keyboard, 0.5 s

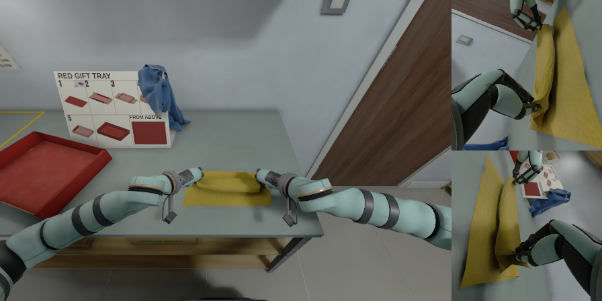R 117 485 318, 1 88 47, -80 -28 53, 0, tips 14 31 105, 20 39 105, 2 38 106. L -96 488 326, 1 88 47, -81 28 -51, 0, tips 11 -30 104, 15 -41 105, 3 -35 103. Base. Head 0 36. Camera 1316, 0 73 68, 100 0 0

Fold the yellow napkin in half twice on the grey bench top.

R> d2 r32 w40 k4 L> d1 r22 w37 k4
